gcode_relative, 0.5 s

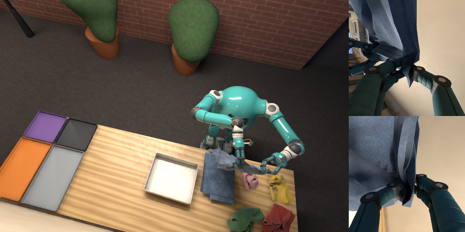R 605 -69 1417, 88 24 -41, 43 -1 90, 2, tips 0 -11 145, 12 8 148, -12 8 148. L 609 75 1417, 69 -72 -6, 72 69 -6, 0, tips 0 7 144, 12 -8 146, -12 -5 146. Base. Camera 976 -426 2483, -48 -6 -87, -21 98 5

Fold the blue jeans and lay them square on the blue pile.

T1 G91 G1 X0.0 Y0.0 Z0.0 A0.0 B0.0 C0.0 S0.0
T2 G91 G1 X0.0 Y0.5 Z-0.5
M100 (base) 94.6 -0.5 -0.1
